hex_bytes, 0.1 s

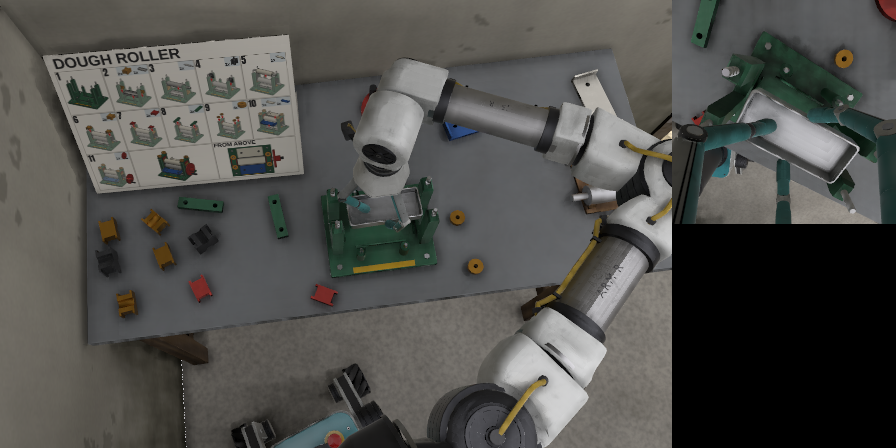R 67 1029 373, 0 100 0, 99 0 14, 45, tips 0 -16 199, 32 16 200, -32 17 200. Base. Camera 1179, 0 95 31, 100 0 0

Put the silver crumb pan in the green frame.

8027EE8CF800800800D3F800800800800800800800800800800800800
